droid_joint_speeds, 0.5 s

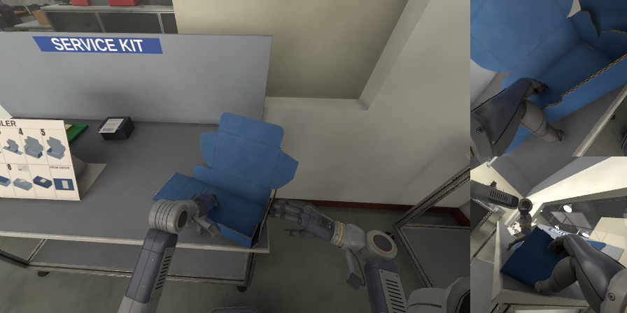R joints -43 -22 63 101 109 -80 -89, 360 -151 944, 36 71 -60, 28 54 80, 77, tips 15 2 124, 21 92 125, 4 94 125, -13 92 121, -27 93 108. L joints -4 3 -13 112 6 -77 -10, 425 75 866, 1 1 -100, -89 45 -1, 96, tips 16 8 122, 21 -106 124, 4 -107 125, -12 -106 122, -28 -104 103. Torso joints 611. Base. Camera 111 -4 1475, 71 -3 -70, -5 -100 0

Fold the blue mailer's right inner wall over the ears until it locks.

[-0.24, 0.12, -0.02, 0.16, -0.39, 0.26, 0.29, 0.25, -0.001, 0.002, 0.000, 0.000, -0.003, 0.000, 0.001, -0.007, 0.000, 0.000, -0.002, 0.000, -0.002, -0.001, 0.001, 0.00, 0.00, 0.00, 0.00, 0.00, 0.00, 0.00, 0.00, -0.002, 0.000, 0.000, 0.000, 0.000, 0.000, 0.000, 0.000, 0.000, 0.000, 0.000, 0.000, 0.000, 0.000, 0.000, 0.000, 0.000, 0.000, 0.000]
